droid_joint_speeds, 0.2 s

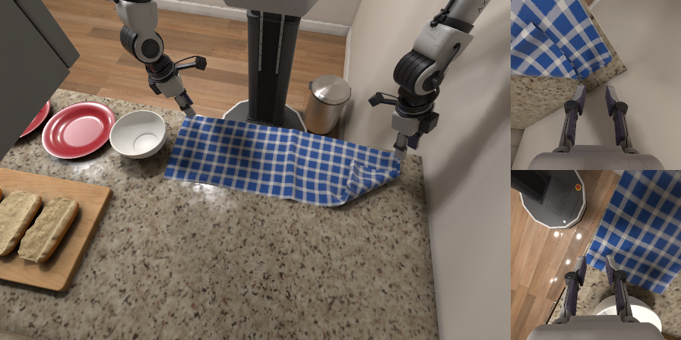R joints 132 -10 113 44 -29 26, 482 -148 64, -9 22 -97, 87 50 3, 33. L joints 137 25 114 -87 -37 109, 512 450 95, 13 38 -92, -76 63 16, 34. Torso joints 741. Camera 925 139 632, -45 -8 -89, -21 98 1

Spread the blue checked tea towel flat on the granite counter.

[-0.03, 0.00, 0.00, -0.22, 0.03, -0.25, 0.66, 0.00, 0.06, 0.13, -0.39, -0.06, 0.94, 0.64, 0.000]
